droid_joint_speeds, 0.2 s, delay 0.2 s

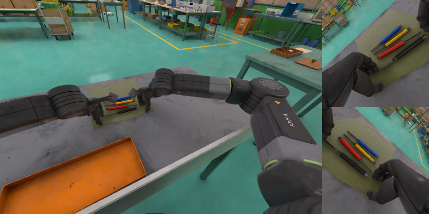R joints 98 46 -90 106 -121 64 -122, 571 -153 16, 2 5 -100, 99 17 3, 35, tips 15 21 124, 21 71 125, 4 71 125, -12 71 122, -28 73 109. L joints 102 28 -95 103 -125 72 -102, 562 44 16, 2 -5 -100, -100 7 -3, 31, tips 15 -24 124, 21 -69 126, 4 -70 125, -12 -70 122, -28 -73 109. Torso joints 190. Base. Camera 151 -35 427, 65 -32 -69, -39 -92 6

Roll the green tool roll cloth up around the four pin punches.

[0.00, 0.00, 0.00, -0.02, 0.01, -0.01, -0.02, 0.77, 0.000, 0.011, 0.000, 0.000, -0.017, 0.000, 0.000, -0.017, 0.000, 0.000, -0.017, 0.000, 0.000, -0.018, 0.000, 0.01, -0.02, -0.01, -0.03, -0.01, 0.01, -0.02, 0.81, 0.001, -0.007, 0.000, 0.000, 0.020, 0.000, 0.000, 0.017, 0.000, 0.000, 0.021, 0.000, 0.000, 0.017, 0.000, 0.000, 0.000, 0.000, 0.00]
